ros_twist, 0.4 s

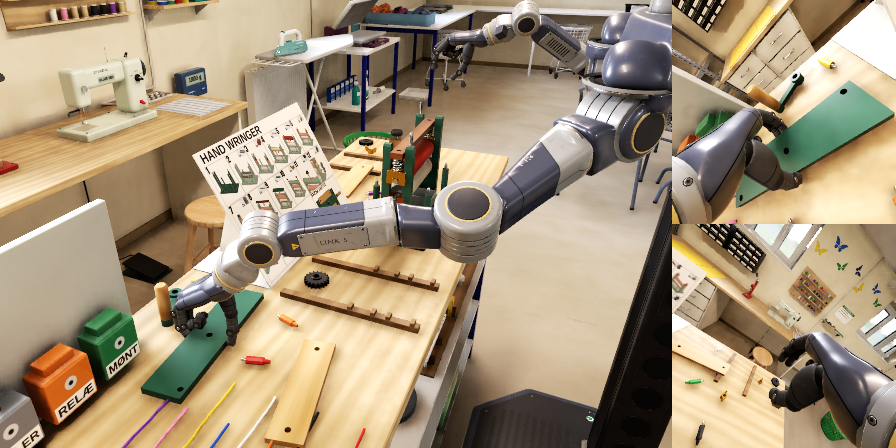R 488 -357 312, 42 0 -91, 91 0 42, 44, tips 15 17 124, 23 76 126, 7 76 125, -10 40 66, -22 39 60. L 651 546 15, -1 9 -100, -100 -9 0, 68, tips 15 -6 125, 23 -90 125, 7 -88 126, -10 -40 66, -21 -39 60. Base. Camera 158 1096 600, 37 -81 -47, -91 -41 0

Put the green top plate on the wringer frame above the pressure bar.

right_twist: {linear: {x: 0.000, y: 0.000, z: 0.000}, angular: {x: 0.00, y: 0.00, z: 0.00}}
right_gripper: {position: 0.044}
right_thumb: {thumb_x: 0.000, thumb_y: 0.000, thumb_z: 0.000}
right_index: {index_x: 0.000, index_y: 0.000, index_z: 0.000}
right_middle: {middle_x: 0.000, middle_y: 0.000, middle_z: 0.000}
right_ring: {ring_x: 0.000, ring_y: 0.000, ring_z: 0.000}
right_little: {little_x: 0.000, little_y: 0.000, little_z: 0.000}
left_twist: {linear: {x: 0.000, y: 0.000, z: 0.000}, angular: {x: 0.00, y: 0.00, z: 0.00}}
left_gripper: {position: 0.050}
left_thumb: {thumb_x: 0.005, thumb_y: -0.072, thumb_z: -0.013}
left_index: {index_x: -0.002, index_y: 0.029, index_z: -0.003}
left_middle: {middle_x: -0.002, middle_y: 0.028, middle_z: -0.007}
left_ring: {ring_x: 0.000, ring_y: 0.002, ring_z: -0.005}
left_little: {little_x: -0.001, little_y: 0.000, little_z: -0.007}
cmd_vel: {linear: {x: 0.000, y: 0.000}, angular: {z: 0.000}}
